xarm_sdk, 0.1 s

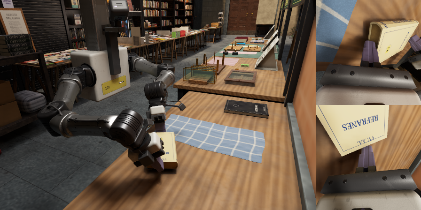R 677 -436 53, 34 37 -87, 75 45 49, 0. L 581 -268 49, 37 -38 -85, 38 -77 51, 0. Camera 949 -854 472, -50 77 -40, 85 53 -3
right.set_servo_cartesian([676.6, -436.2, 53.0, 150.7, -7.1, 125.0])
right.set_gripper_position(0)
left.set_servo_cartesian([581.0, -267.9, 49.0, 148.7, -7.7, 31.3])
left.set_gripper_position(0)

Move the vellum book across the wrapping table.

right.set_servo_cartesian([676.3, -431.0, 59.3, 150.6, -7.8, 125.7])
right.set_gripper_position(3)
left.set_servo_cartesian([582.1, -271.9, 56.4, 147.8, -7.7, 31.2])
